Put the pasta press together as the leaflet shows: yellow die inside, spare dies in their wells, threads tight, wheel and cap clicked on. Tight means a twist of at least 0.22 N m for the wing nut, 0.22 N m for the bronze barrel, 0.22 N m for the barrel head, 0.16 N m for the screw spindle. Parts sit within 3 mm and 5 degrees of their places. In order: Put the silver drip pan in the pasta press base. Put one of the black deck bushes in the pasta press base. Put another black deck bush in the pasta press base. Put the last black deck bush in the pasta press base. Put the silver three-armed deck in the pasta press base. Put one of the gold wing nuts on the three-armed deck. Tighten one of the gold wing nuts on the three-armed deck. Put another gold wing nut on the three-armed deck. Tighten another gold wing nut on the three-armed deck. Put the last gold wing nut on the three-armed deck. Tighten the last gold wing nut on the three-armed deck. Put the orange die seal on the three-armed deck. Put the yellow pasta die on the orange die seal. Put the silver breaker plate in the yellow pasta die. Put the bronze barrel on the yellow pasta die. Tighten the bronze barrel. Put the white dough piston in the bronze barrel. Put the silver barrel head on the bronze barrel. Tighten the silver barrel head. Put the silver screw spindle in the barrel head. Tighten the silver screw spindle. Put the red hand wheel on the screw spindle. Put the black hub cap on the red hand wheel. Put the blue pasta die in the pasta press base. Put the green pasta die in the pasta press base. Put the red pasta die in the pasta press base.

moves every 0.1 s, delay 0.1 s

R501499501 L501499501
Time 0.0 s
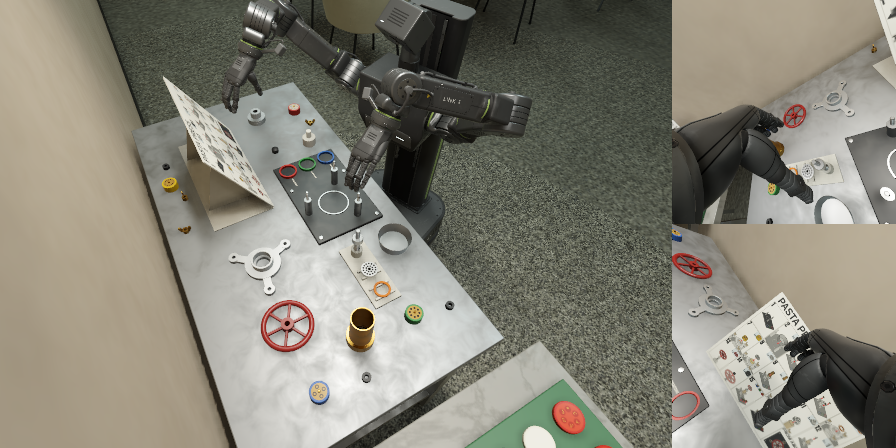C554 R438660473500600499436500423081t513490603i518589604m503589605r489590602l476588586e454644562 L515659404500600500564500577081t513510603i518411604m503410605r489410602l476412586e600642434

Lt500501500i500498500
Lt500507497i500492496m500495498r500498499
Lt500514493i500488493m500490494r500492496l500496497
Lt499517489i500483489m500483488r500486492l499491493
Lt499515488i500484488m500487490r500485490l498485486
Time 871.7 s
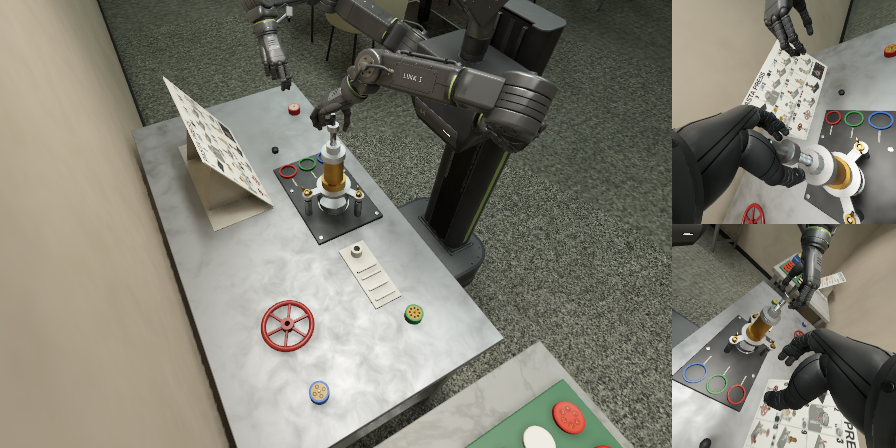C554 R463650483501600500539500408046t513510604i520568606m505568605r492534555l483533550e494625560 L498654439500600500598500480049t513492605i520430605m505430605r492466555l482467550e579602388

L502459494501498501500
L499461480501493501500e510494501
L497471466501488500500
L495485452500483500500
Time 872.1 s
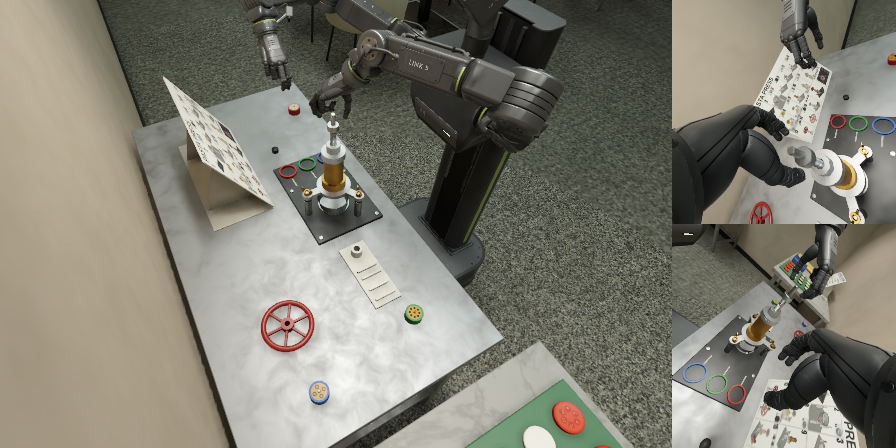C554 R463650483501600500539500408046t513510604i520568606m505568605r492534555l483533550e494625560 L497643438499600500598501483049t513491605i520430605m505430605r492466555l482467550e581600388

L494497445500481500500
L493505441499479500500
L492508440499479500500i500499500e506505492
L491510440499479500500e504504494
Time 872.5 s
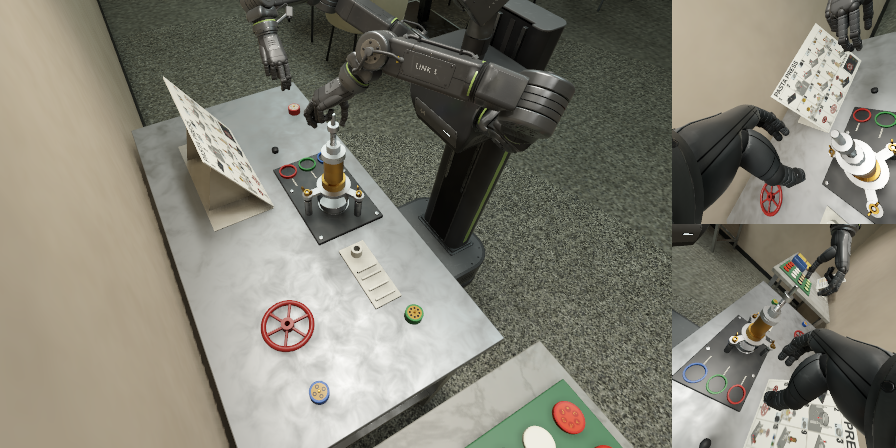C554 R463650483501600500539500408046t513510604i520568606m505568605r492534555l483533550e494625560 L495640422499600501600501502049t513491605i520430605m505430605r492466555l482467550e585601385

L490513441500479500500t500501500i500498500m500499500
L489520444500480500500i500499500
L488527448499481500500t500502500i500498500m500498500
L487534451499482501500i500499500
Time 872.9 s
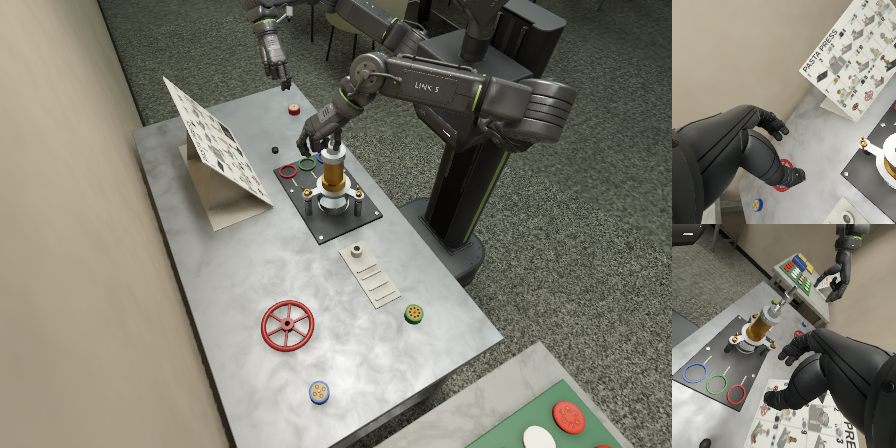C554 R463650483501600500539500408046t513510604i520568606m505568605r492534555l483533550e494625560 L491645401500600501596500527051t513492605i520429605m505429605r492466555l482467550e585604382

L487538455499483501500t500502500i500498500m500498500
L487541457499484501500e484523488
L488543458499484500500t500502500i500498500m500498500e482527487
L488544457499484500500
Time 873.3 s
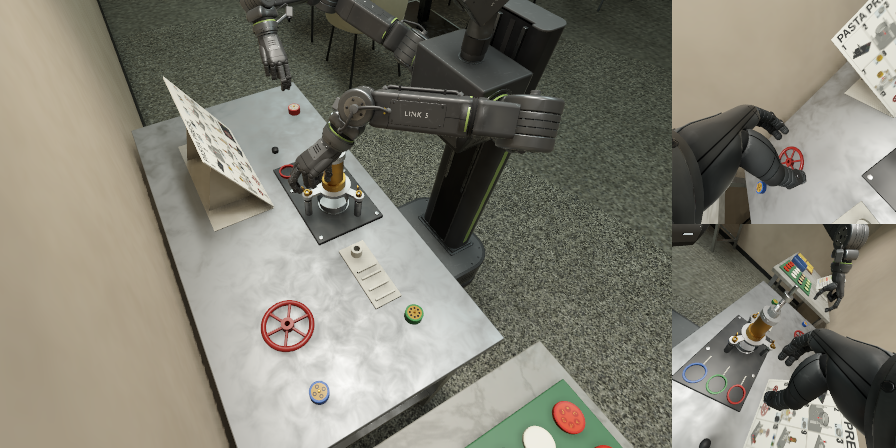C554 R463650483501600500539500408046t513510604i520568606m505568605r492534555l483533550e494625560 L487655389500600501591500542054t513494605i520427605m505427605r492466555l482467550e582607381

L487545457499484500500t500502500i500498500m500498500
L487544458499484501500e479530493
L486544459499484501500t500502500i500498500m500498500e478535492
L486543458499484501500
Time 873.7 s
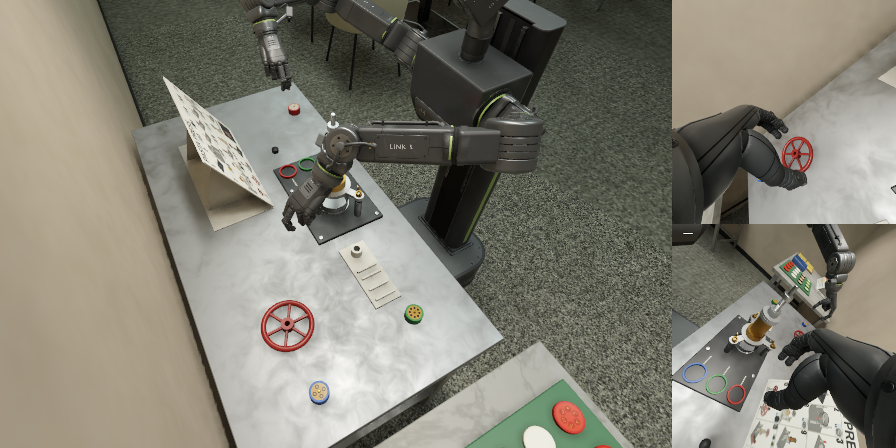C554 R463650483501600500539500408046t513510604i520568606m505568605r492534555l483533550e494625560 L482669375500600500582500557058t513496605i520425605m506425605r492466555l482467550e577616377

L486543457500485501500t500502500i500498500m500498500
L486543457500485501500i500499500
L485543458499485501500t500502500i500498500m500498500
L486543459499484500500i500499500
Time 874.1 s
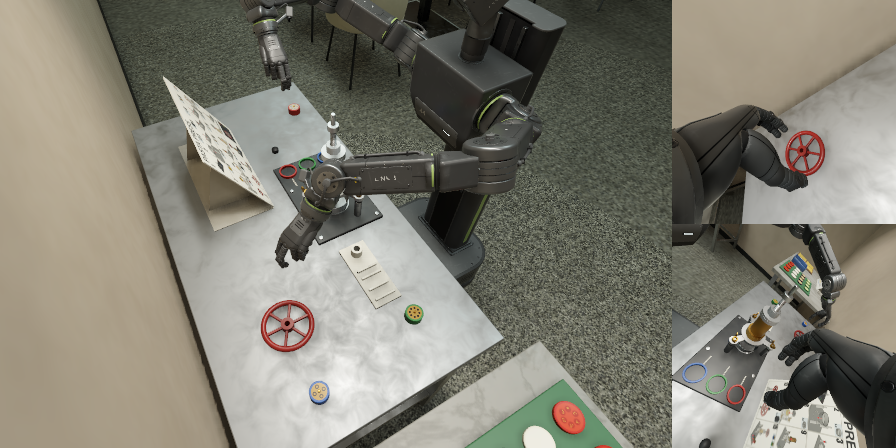C554 R463650483501600500539500408046t513510604i520568606m505568605r492534555l483533550e495625560 L477684360500600501570500572062t513498605i520423605m506423605r492466555l482467550e568629376

L487544461499485500500t500502500i500498500m500498500
L488548464499487501500
L489551468499490501500t500502500i500498500m500498500
L491550474499493501500
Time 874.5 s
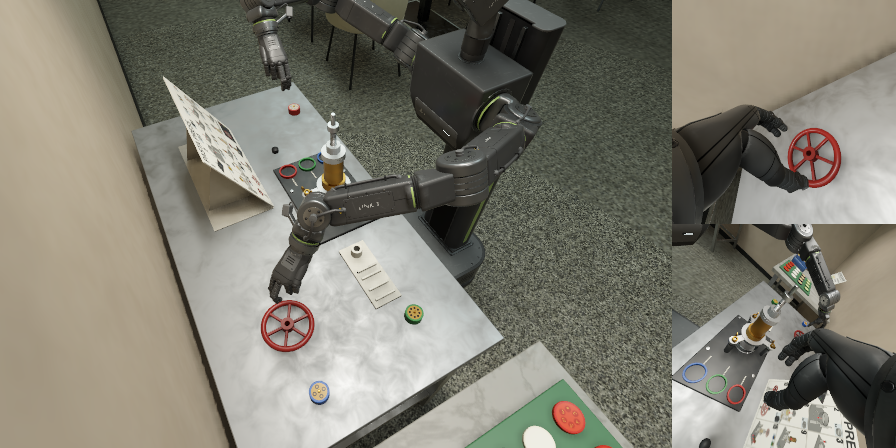C554 R463650483501600500539500408046t513510604i520568606m505568605r492534555l483533550e495625560 L473696349500600501559499581065t513499605i520421605m506421605r492466555l482467550e561638378

L493545479t500502500i500498500m500498500
L495536485499497501500i500499500
L496526490
L498516495
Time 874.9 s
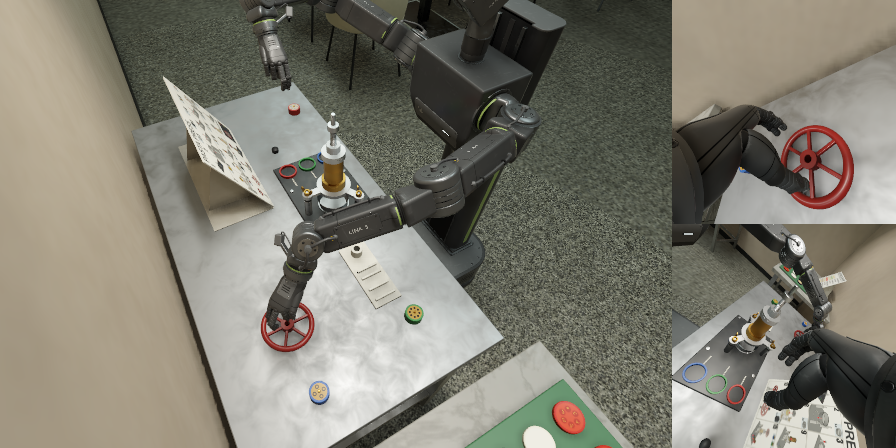C554 R463650483501600500539500408046t513510604i520568606m505568605r492534555l483533550e495625560 L469711340500600501553500585070t513502605i520420605m506419605r492466555l482467550e553653384

hold
hold
hold
hold
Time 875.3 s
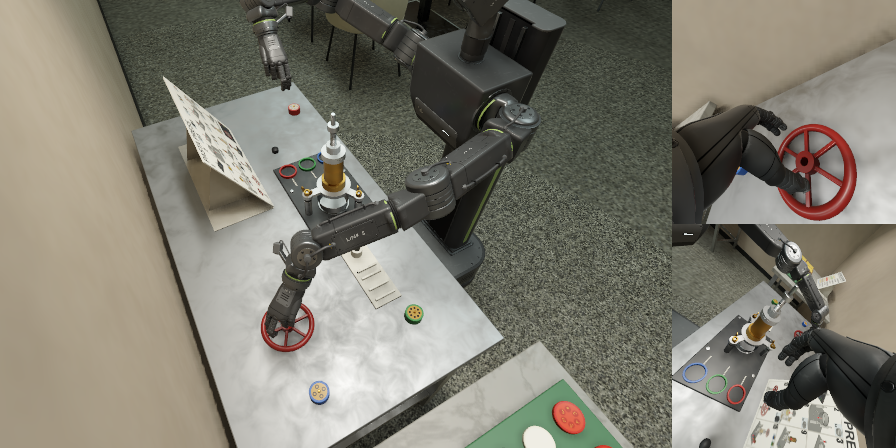C554 R463650483501600500539500408046t513510604i520568606m505568605r492534555l483533550e495625560 L469715339499600500553500585070t513502605i520420605m506419605r492466555l482467550e551655386

hold
hold
L501499501
L501498502
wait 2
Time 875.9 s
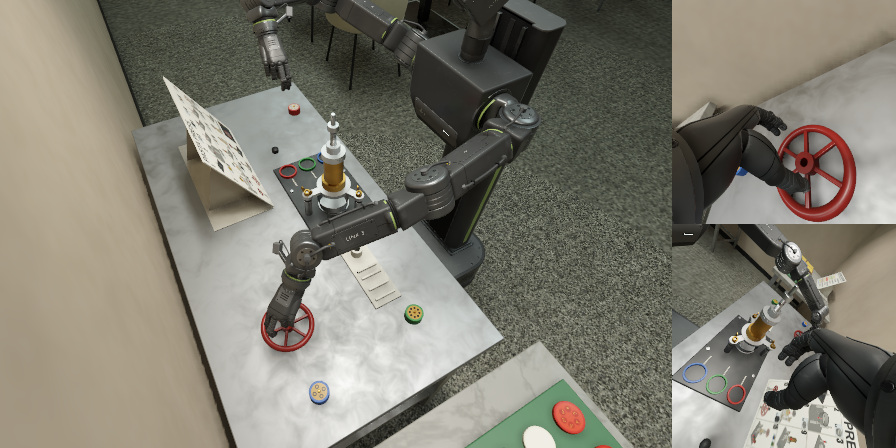C554 R463650483501600500539500408046t513510604i520568606m505568605r492534555l483533550e495625560 L468715340499600500553500585070t513502605i520420605m506419605r492466555l482467550e551656386

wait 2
Li500499500m500501500
Lt500503500i498497500m499512498
Lt500506499i495494499m498531486
Lt500507499i494493499m499540467
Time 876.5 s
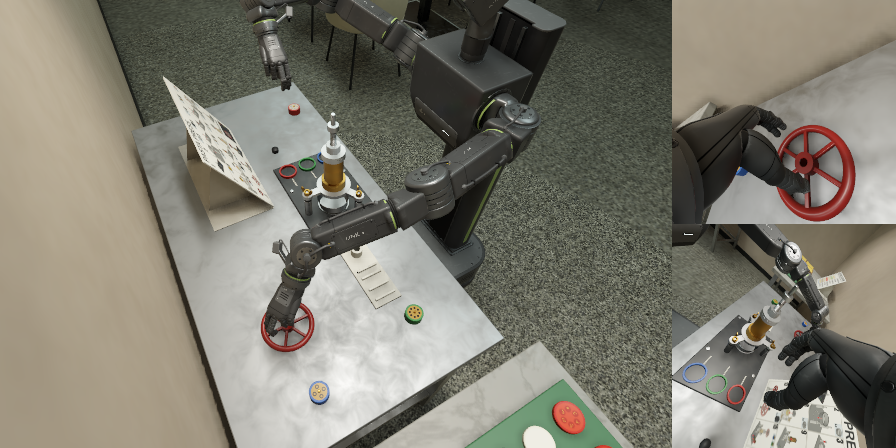C554 R463650483501600500539500408046t513510604i520568606m505568605r492534555l483533550e495625560 L468714340499600500553500585067t513505605i518416605m504433602r492466555l482467550e551655386

Lt500506499i495495499m501530464
hold
hold
Lm500501494
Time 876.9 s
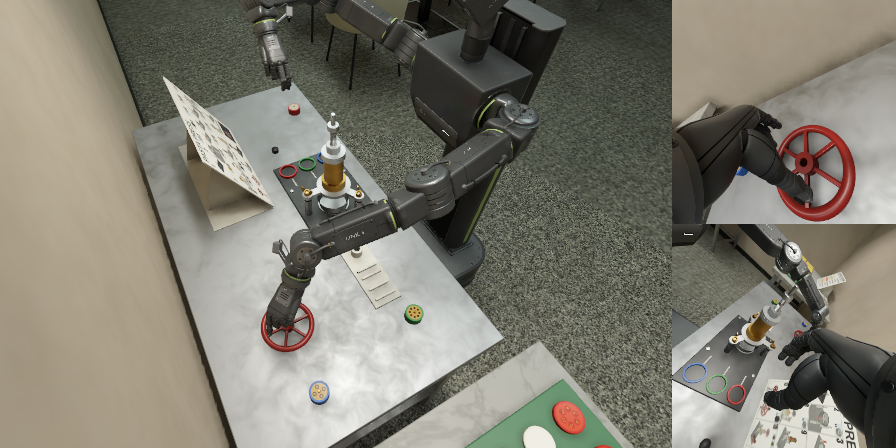C554 R463650483501600500539500408046t513510604i520568606m505568605r492534555l483533550e495625560 L468714340499600500553500585061t513510603i513411604m505463567r492466555l482467550e551655386

Lt500498501
L503501501t500495501i500504501
L504504501i500505501
L506508501t500495501i500508501
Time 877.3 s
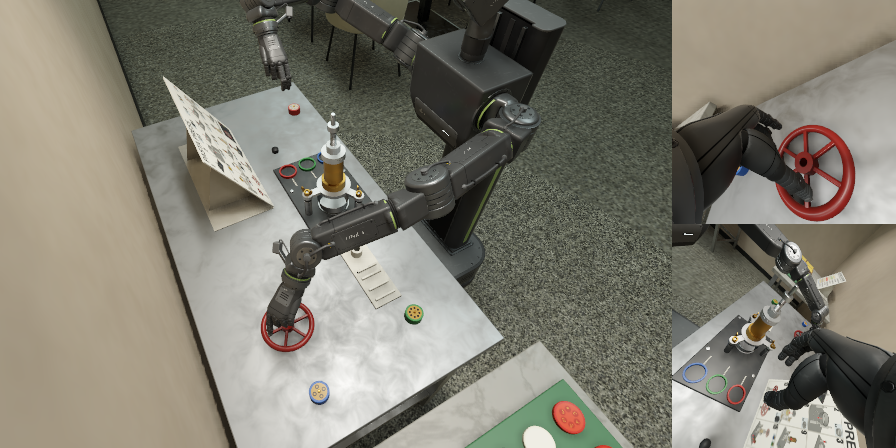C554 R463650483501600500539500408046t513510604i520568606m505568605r492534555l483533550e495625560 L469715340499600500553501585057t513508604i513414605m505463563r492466555l482467550e551655386

L507511501i500507500
L507514500t500492500i500506500
L506515499t500492500i500506500
L505516500t500492499i500506500
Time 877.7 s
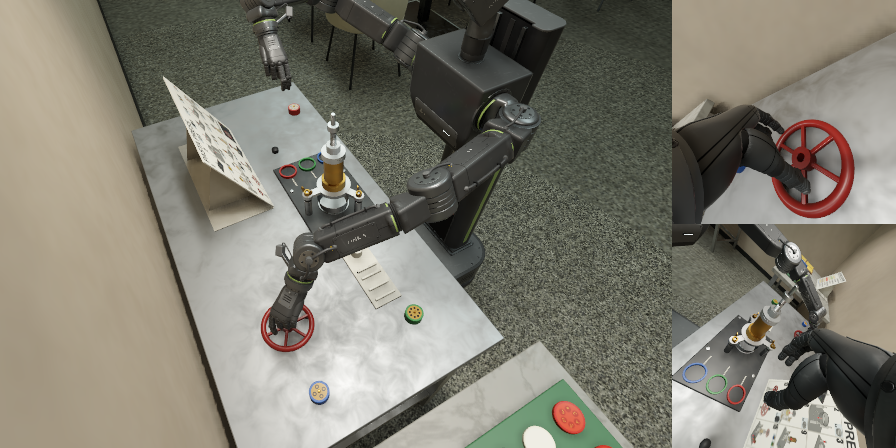C554 R463650483501600500539500408046t513510604i520568606m505568605r492534555l483533550e495625560 L470718340499600500553501585045t513500606i513422605m505463562r492466555l482467550e552656384

L503517500t500494499i500506500
L503516500499499500500t500498500i500508500
L502515500t501485499i501520498m500500498r500500498l501500498
L502512501t500501500i500501500m501500500r500499500l501500500
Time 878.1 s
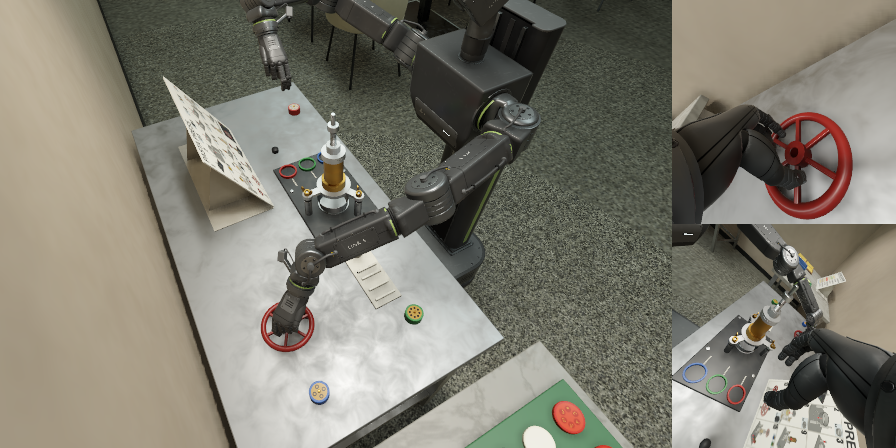C554 R463650483501600500539500408046t513510604i520568606m505568605r492534555l483533550e495625560 L470724339500600500552501585034t513494605i513431605m505463562r492466555l482467550e552660385

L502509501500500500500t499500499i499495500m500500501r500500501
L502506501t499505500m500500501r500500501l500500501
hold
hold
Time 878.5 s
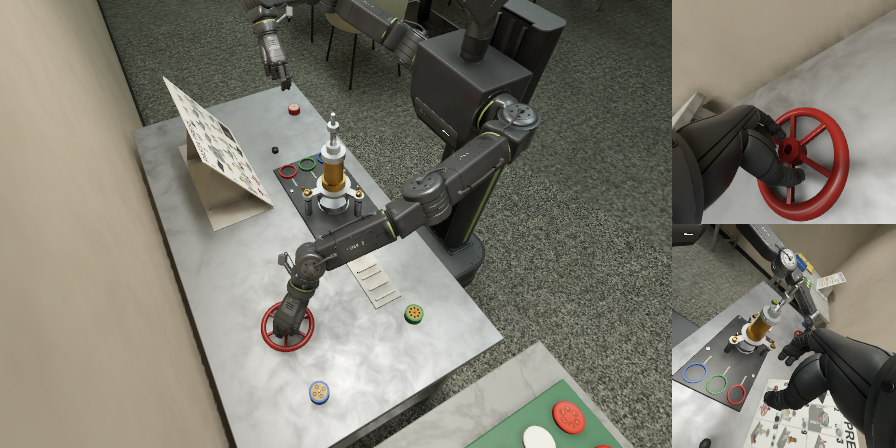C554 R463650483501600500539500408046t513510604i520568606m505568605r492534555l483533550e495625560 L470727339500600499552501585033t512492604i513430605m505463563r492466556l482467550e551663387

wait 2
L502499502
L501499502t500497500i500503500
Lt500491500i500509500
Lt500488500i500512500
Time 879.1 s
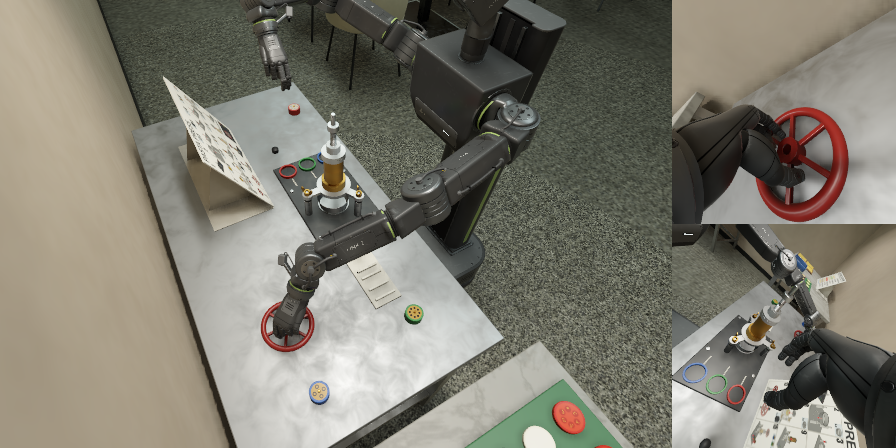C554 R463650483501600500539500408046t513510604i520568606m505568605r492534555l483533550e495625560 L470727339500600499552501585031t512491605i512431605m505463562r492466556l482467550e551663387

Lt500489500i500512500
Lt500489500i500511500
Lt501498499i501502499
Lt502485495i503514495m500500498r500500498l500500498
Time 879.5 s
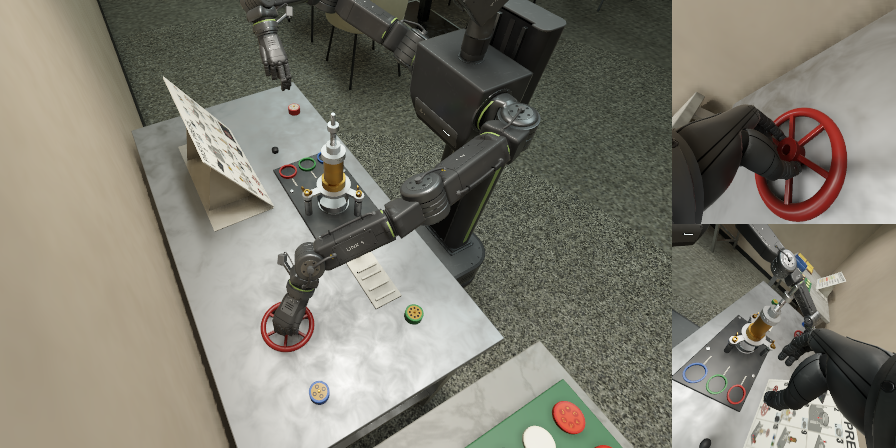C554 R463650483501600500539500408046t513510604i520568606m505568605r492534555l483533550e495625560 L470727340500600499552501585017t512482605i512441606m505463562r492466556l482467550e550663388

Lt503472490i505526489m500500497
Lt503471489i504528488r500500497
Lt501480494i502519494m500500497l501500498
Lt501488497i501512497m500500497r500500498
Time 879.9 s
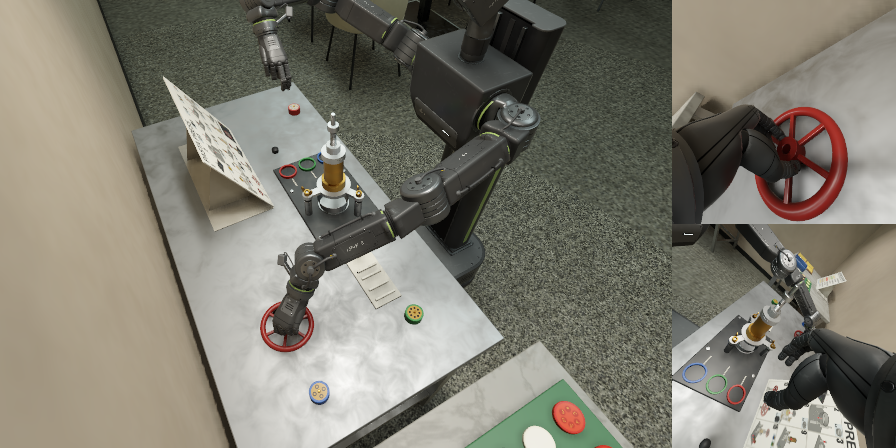C554 R463650483501600500539500408046t513510604i520568606m505568605r492534555l483533550e495625560 L470727339500600499552501585015t513480604i514443605m505463560r492466553l482467548e550663388

Lr500500498l501500498
Lm500500497r500500498l500500498
Lr500500498
hold
Lm500500498r500500498l500500498
hold
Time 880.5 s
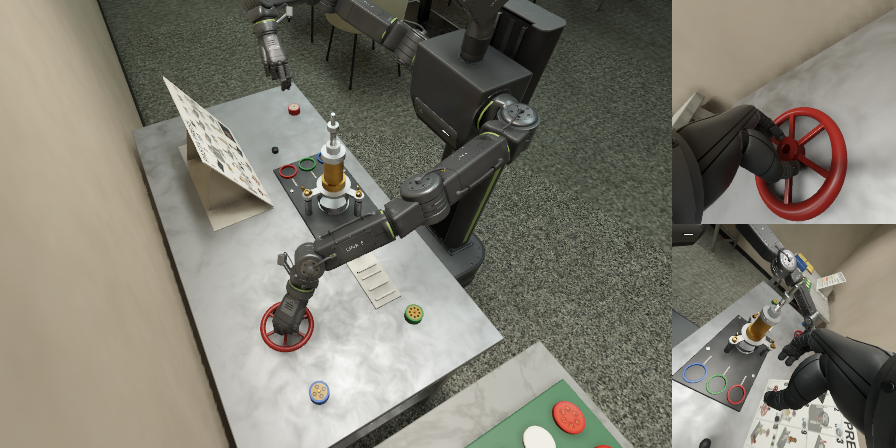C554 R463650483501600500539500408046t513510604i520568606m505568605r492534555l483533550e495625560 L470727339500600499552501585016t513481604i513442605m505463554r492467549l482467544e550663388

hold
Lm500499499r500499499l500499499
L503498501
L504498501
hold
Lr499499499l500499499
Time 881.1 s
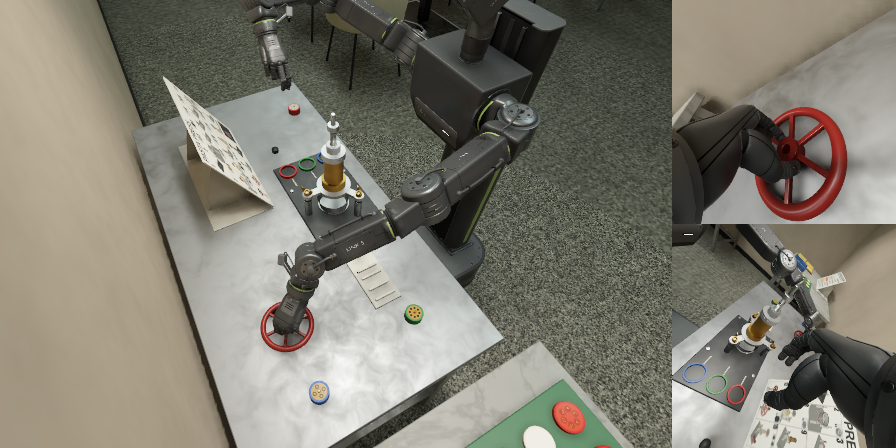C554 R463650483501600500539500408046t513510604i520568606m505568605r492534555l483533550e495625560 L470727340500600499552501585016t513481604i512442605m505462553r492466548l482466543e551663387

hold
hold
L502498501
hold
L502497501
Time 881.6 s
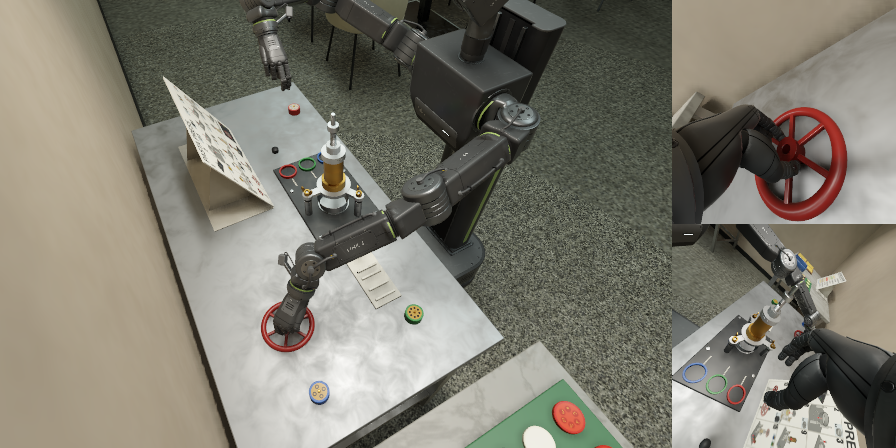C554 R463650483501600500539500408046t513510604i520568606m505568605r492534555l483533550e495625560 L470727339500600499552501585016t513481604i512442605m505462553r491465547l482465542e551663387

L502495501
L502492501
L502489501
L503485502
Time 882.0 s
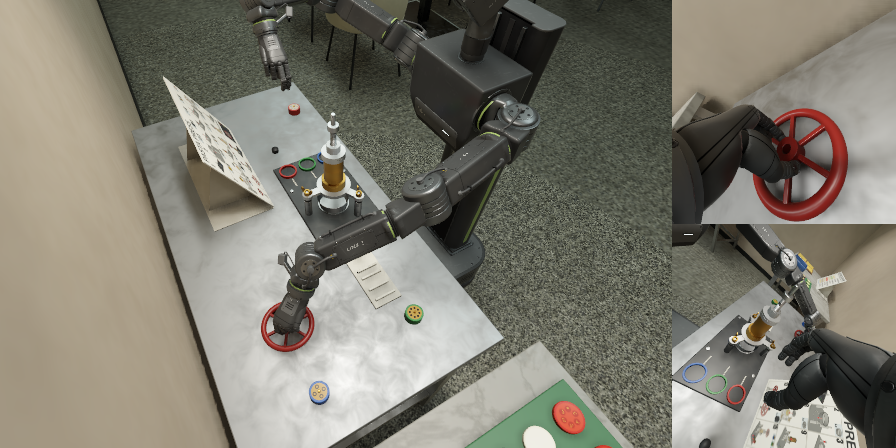C554 R463650483501600500539500408046t513510604i520568606m505568605r492534555l483533550e495625560 L470726339500600499552501585016t513481604i512442605m505462553r491465547l482465542e551662387

L504482503t501486497i502515496r500499500
L505480505t502482495i503518494
L505480506t502478493i504521492
L504485506t502475492i504524491
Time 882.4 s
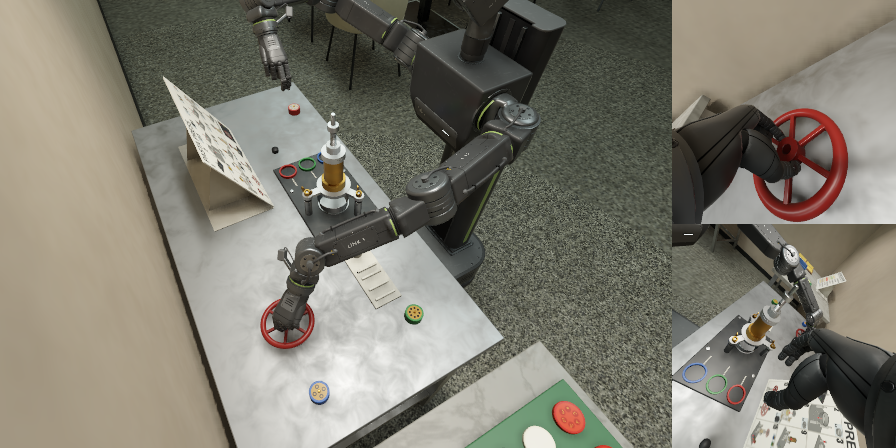C554 R463650483501600500539500408046t513510604i520568606m505568605r492534555l483533550e495625560 L471722340500600499552501585016t513481604i512443605m505462553r491464547l482465542e553658384

Lt503472490i504526489
Lt504469488i505529487
hold
L502498501
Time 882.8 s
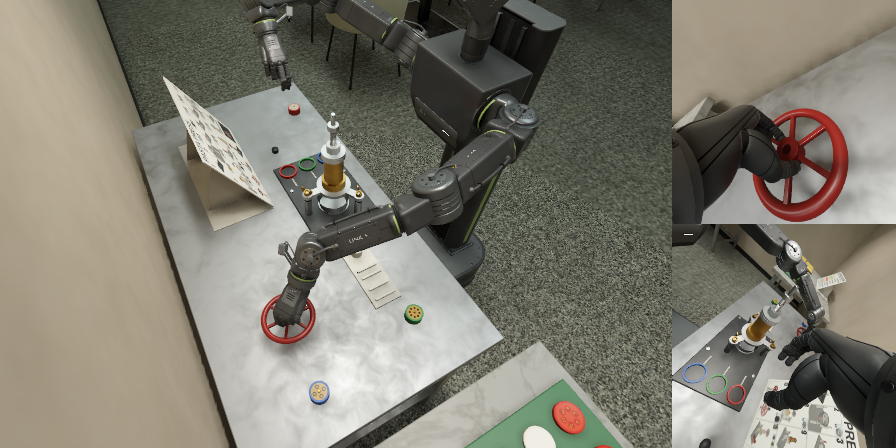C554 R463650483501600500539500408046t513510604i520568606m505568605r492534555l483533550e495625560 L471719341500600499552501585016t513481604i512443604m505462553r491464547l482465542e555655382

hold
hold
L503491504500501500500
L504483507500503500500
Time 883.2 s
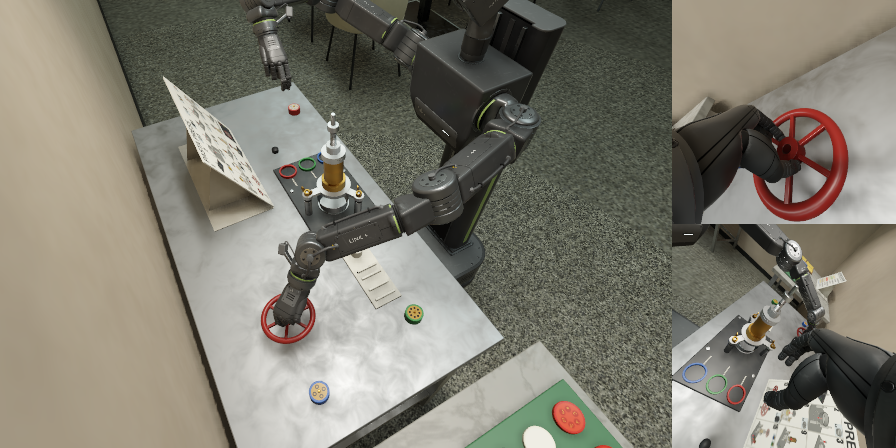C554 R463650483501600500539500408046t513510604i520568606m505568605r492534555l483533550e495625560 L471718341500600499552501585015t513480604i512443604m505462553r491464547l482465542e555654382

L506472511500505500500e511475491
L508463513500506500500
L510457517500507500500
L511453519501507500500
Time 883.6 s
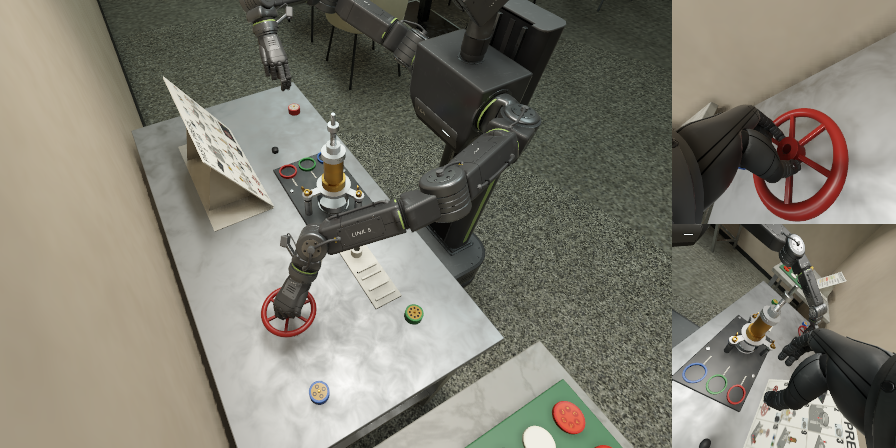C554 R463651483501600500539500408046t513510604i520568606m505568605r492534555l483533550e495625560 L472712344500600499556501583015t513480604i512443604m505462553r491464547l482465542e558648379

L511451520501508500500
L511449520501508500500
L511448519500508499500
L511448519500508499500e517472497
